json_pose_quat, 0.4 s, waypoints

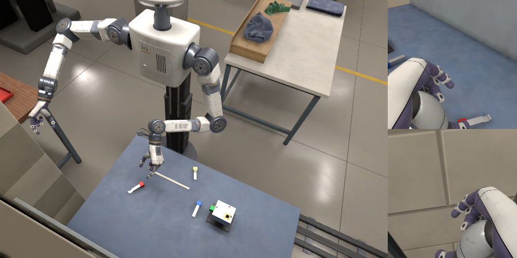R 549 -404 197, 36 57 -74, 90 -43 11, 37, tips 14 11 124, 15 82 125, 6 43 74, -10 40 66, -21 39 60. L 499 137 143, 57 -31 -77, -48 -88 0, 37, tips 15 -11 124, 15 -83 126, 6 -43 75, -9 -41 66, -21 -39 60. Base. Camera 899 509 1224, -55 -20 -81, -43 90 6
{"right": {"position": [0.549, -0.404, 0.197], "rotation": [0.148, -0.778, -0.515, -0.329], "gripper": 0.037, "thumb": [0.014, 0.011, 0.124], "index": [0.015, 0.082, 0.125], "middle": [0.006, 0.043, 0.074], "ring": [-0.010, 0.040, 0.066], "little": [-0.021, 0.039, 0.060]}, "left": {"position": [0.499, 0.137, 0.143], "rotation": [0.084, 0.910, -0.232, 0.332], "gripper": 0.037, "thumb": [0.015, -0.011, 0.124], "index": [0.015, -0.083, 0.126], "middle": [0.006, -0.043, 0.075], "ring": [-0.009, -0.041, 0.066], "little": [-0.021, -0.039, 0.060]}, "base": [0.000, 0.000, 0.000]}

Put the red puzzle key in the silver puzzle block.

{"right": {"position": [0.549, -0.403, 0.198], "rotation": [0.147, -0.778, -0.515, -0.329], "thumb": [0.015, 0.011, 0.124], "index": [0.015, 0.083, 0.125], "middle": [0.006, 0.044, 0.074]}, "left": {"position": [0.499, 0.133, 0.070], "rotation": [0.086, 0.909, -0.236, 0.332], "index": [0.015, -0.082, 0.126], "ring": [-0.010, -0.041, 0.065]}}
